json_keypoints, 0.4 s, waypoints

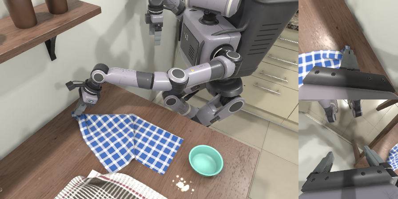R 341 18 978, 0 0 -100, 0 100 0, 94. L 732 291 826, 56 4 -83, 12 -99 3, 2. Camera 588 935 1486, -17 -69 -70, -97 22 2
{"right": {"points": [340.7, 18.0, 1097.9, 340.8, -38.9, 977.9, 340.7, 75.1, 977.9]}, "left": {"points": [664.7, 286.0, 925.0, 733.1, 280.4, 825.9, 730.4, 302.4, 825.3]}}

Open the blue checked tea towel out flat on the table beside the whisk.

{"right": {"points": [340.6, 17.9, 1097.9, 340.7, -38.9, 977.8, 340.6, 75.1, 978.0]}, "left": {"points": [677.4, 264.3, 875.3, 756.9, 255.8, 785.0, 755.5, 278.7, 784.6]}}
